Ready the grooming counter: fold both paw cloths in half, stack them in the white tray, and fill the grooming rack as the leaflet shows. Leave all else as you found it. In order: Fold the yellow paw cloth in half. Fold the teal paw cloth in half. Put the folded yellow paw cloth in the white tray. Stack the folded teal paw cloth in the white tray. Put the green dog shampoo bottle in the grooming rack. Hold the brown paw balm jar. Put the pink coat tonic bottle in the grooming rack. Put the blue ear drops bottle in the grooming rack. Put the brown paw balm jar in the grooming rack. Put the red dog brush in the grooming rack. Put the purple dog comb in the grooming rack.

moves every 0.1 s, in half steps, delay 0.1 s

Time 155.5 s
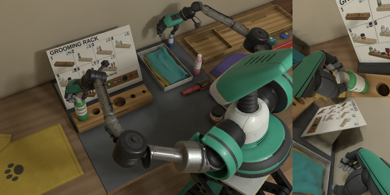C551 R537780589475596514406479473040t515520624i521574625m504574625r487574622l472576609e640750546 L440773473497600499590502457021t515469624i521434625m505433626r487439622l472437609e497727384

L500508500
L500510500
L501510499
L501510499
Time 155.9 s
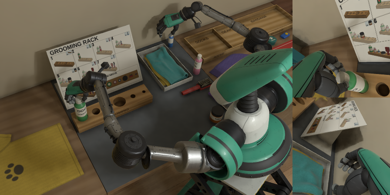C551 R537780589475596514406479473040t515520624i521574625m504574625r487574622l472576609e640750546 L439776473497600499590502457021t516469624i521434625m504433625r487439622l472437609e496728384

L501508499
L501508499
L503508500
L503510500
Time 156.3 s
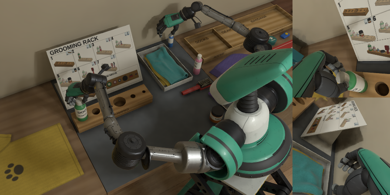C551 R537780589475596514406479473040t515520624i521574625m504574625r487574622l472576609e640750546 L439778473497600499590503457021t516469624i521434625m504433625r487439622l472437609e496728384

L500498500
hold
hold
hold
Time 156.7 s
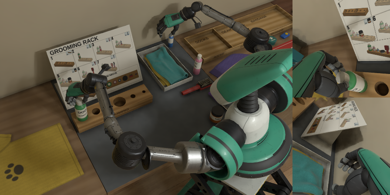C551 R537780589475596514406479473040t515520624i521574625m504574625r487574622l472576609e640750546 L439778473497600499590502457021t516469624i521434625m504433625r487439622l472437609e496728384

hold
L501498499
Lt501482494i499511497m501508497
L500500500t500495498i500503499m500502499
Lt500501500i500499500m500499500r500499500l500499500
Lt500501500i500499500m500499500r500498500l500498500
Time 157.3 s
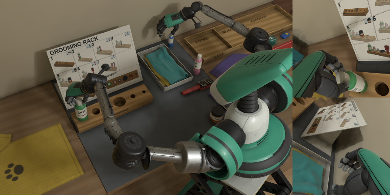C551 R537780589475596514406479473040t515520624i521574625m504574625r487574622l472576609e640750546 L439777473497600499590502457022t515470624i521433625m504432625r487439622l472437609e496728384

hold
Lt500501500i500499500m500499500r500498500l500498500
Lt500505500i500495500m500495500r500495500l500495500
L503498500t500509500i500493500m500493500r500489500l500490500
Lt500507500r500491500
